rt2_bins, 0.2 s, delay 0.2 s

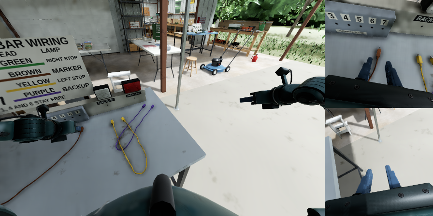R 527 -391 177, 74 10 -67, 14 -99 0, 34. L 443 417 65, 62 19 -77, 29 -96 0, 34. Base. Head 0 40. Camera 115 0 473, 77 0 -64, 0 -100 0

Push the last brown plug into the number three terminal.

0 128 128 128 128 128 128 177 133 130 123 128 128 128 177 128 128 128 128 128
